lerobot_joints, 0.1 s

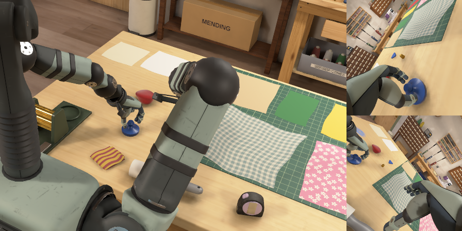R joints 150 11 28 109 30 -6 -2, 545 -138 207, 0 0 -100, 100 0 0, 81, tips 13 -10 103, 18 89 104, 3 90 105, -11 90 102. L joints 106 17 43 73 23 -2 -46, 650 109 37, 0 0 -100, -93 38 0, 39, tips 13 -14 105, 20 -65 105, 5 -65 105, -8 -34 56. Torso joints 767. Camera -358 -436 967, 73 29 -61, 43 -90 9
{"right_j1.pos": 149.7, "right_j2.pos": 11.4, "right_j3.pos": 27.5, "right_j4.pos": 109.2, "right_j5.pos": 29.8, "right_j6.pos": -5.6, "right_j7.pos": -2.2, "right_grip.pos": 100, "right_thumb_x.pos": 12.5, "right_thumb_y.pos": -10.3, "right_thumb_z.pos": 103.3, "right_index_x.pos": 17.8, "right_index_y.pos": 89.0, "right_index_z.pos": 104.3, "right_middle_x.pos": 3.3, "right_middle_y.pos": 89.6, "right_middle_z.pos": 105.3, "right_ring_x.pos": -10.6, "right_ring_y.pos": 89.9, "right_ring_z.pos": 102.2, "left_j1.pos": 106.3, "left_j2.pos": 16.5, "left_j3.pos": 42.6, "left_j4.pos": 72.7, "left_j5.pos": 23.5, "left_j6.pos": -2.5, "left_j7.pos": -45.9, "left_grip.pos": 48, "left_thumb_x.pos": 12.9, "left_thumb_y.pos": -13.8, "left_thumb_z.pos": 104.5, "left_index_x.pos": 19.7, "left_index_y.pos": -65.3, "left_index_z.pos": 104.9, "left_middle_x.pos": 5.3, "left_middle_y.pos": -64.7, "left_middle_z.pos": 105.0, "left_ring_x.pos": -8.3, "left_ring_y.pos": -33.7, "left_ring_z.pos": 55.6, "t1.pos": 766.8}

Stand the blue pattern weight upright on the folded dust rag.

{"right_j1.pos": 149.7, "right_j2.pos": 11.5, "right_j3.pos": 27.5, "right_j4.pos": 109.3, "right_j5.pos": 29.8, "right_j6.pos": -5.6, "right_j7.pos": -2.2, "right_grip.pos": 100, "right_thumb_x.pos": 12.5, "right_thumb_y.pos": -10.3, "right_thumb_z.pos": 103.3, "right_index_x.pos": 17.8, "right_index_y.pos": 89.0, "right_index_z.pos": 104.3, "right_middle_x.pos": 3.3, "right_middle_y.pos": 89.6, "right_middle_z.pos": 105.3, "right_ring_x.pos": -10.6, "right_ring_y.pos": 89.9, "right_ring_z.pos": 102.2, "left_j1.pos": 104.8, "left_j2.pos": 16.5, "left_j3.pos": 43.0, "left_j4.pos": 71.8, "left_j5.pos": 23.1, "left_j6.pos": -1.8, "left_j7.pos": -46.6, "left_grip.pos": 48, "left_thumb_x.pos": 13.0, "left_thumb_y.pos": -13.7, "left_thumb_z.pos": 104.5, "left_index_x.pos": 19.7, "left_index_y.pos": -65.4, "left_index_z.pos": 104.9, "left_middle_x.pos": 5.4, "left_middle_y.pos": -64.8, "left_middle_z.pos": 105.0, "left_ring_x.pos": -8.3, "left_ring_y.pos": -33.7, "left_ring_z.pos": 55.9, "t1.pos": 766.9}
